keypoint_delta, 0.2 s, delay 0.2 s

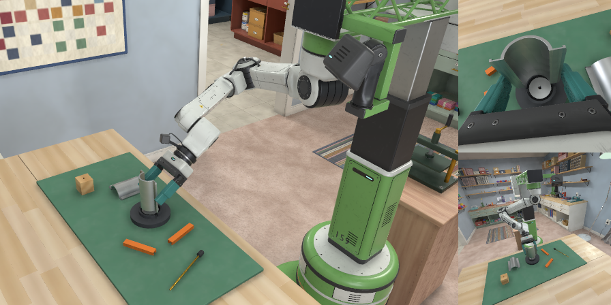R -170 748 1009, -62 58 -53, -62 4 78, 83. Base. Camera 840, 3 51 86, 100 -7 0

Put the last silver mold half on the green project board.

R477479527462479516548544498 B500500500
